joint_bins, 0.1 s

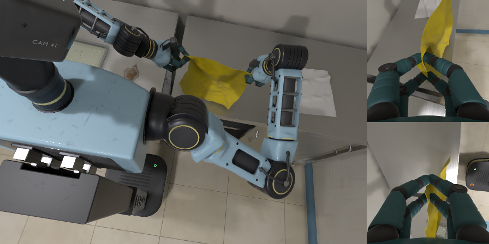R joints -34 57 51 125 -107 93 15, 377 -459 1206, 37 4 -93, -92 13 -36, 0, tips 18 -3 132, 19 7 134, -19 8 132, -19 -4 132. L joints 99 7 -112 110 36 -32 148, 387 -202 1195, 30 -74 -60, -95 -23 -20, 0, tips 20 -2 130, 19 -14 130, -19 -7 131, -19 3 131. Torso joints 923. Camera -83 -220 1822, 36 -3 -93, 16 -98 9

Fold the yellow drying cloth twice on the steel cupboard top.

124 123 128 130 124 126 123 0 128 128 128 128 128 128 128 128 128 128 128 128 124 127 127 128 125 127 125 1 128 128 128 128 128 128 128 128 128 128 128 128 129
